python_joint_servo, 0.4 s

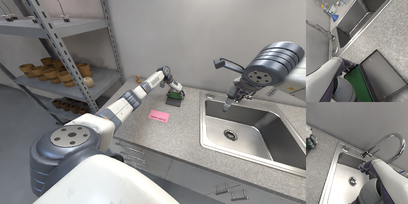R joints 102 21 -84 101 -114 91 -102, 559 -3 244, 0 0 -100, 100 0 0, 96, tips 15 -12 123, 21 106 124, 4 106 125, -13 107 122, -28 104 102. L joints 59 29 -31 48 73 -78 -73, 707 296 17, 15 5 -99, -34 94 0, 96, tips 15 16 122, 21 -109 123, 4 -106 125, -13 -106 121, -27 -99 105. Torso joints 730. Base. Camera 115 51 537, 57 45 -69, 62 -78 0
right.servo_j([1.776, 0.363, -1.460, 1.757, -1.983, 1.595, -1.774])
right.gripper.move(0.096)
right.move_thumb(0.015, -0.012, 0.123)
right.move_index(0.021, 0.106, 0.124)
right.move_middle(0.004, 0.106, 0.125)
right.move_ring(-0.013, 0.107, 0.122)
right.move_little(-0.028, 0.104, 0.102)
left.servo_j([1.025, 0.505, -0.535, 0.845, 1.281, -1.363, -1.275])
left.gripper.move(0.096)
left.move_thumb(0.015, 0.016, 0.122)
left.move_index(0.021, -0.109, 0.123)
left.move_middle(0.004, -0.106, 0.125)
left.move_ring(-0.013, -0.106, 0.121)
left.move_little(-0.027, -0.099, 0.105)
torso.move(0.730)
base.move(0.000, 0.000, 0.000)

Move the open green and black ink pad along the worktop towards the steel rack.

right.servo_j([1.777, 0.362, -1.460, 1.756, -1.983, 1.596, -1.774])
left.servo_j([0.900, 0.661, -0.475, 1.174, 1.267, -1.375, -0.997])
left.gripper.move(0.093)
left.move_thumb(0.015, -0.009, 0.127)
left.move_index(0.021, -0.097, 0.127)
left.move_middle(0.004, -0.102, 0.125)
left.move_ring(-0.013, -0.103, 0.121)
left.move_little(-0.028, -0.102, 0.104)
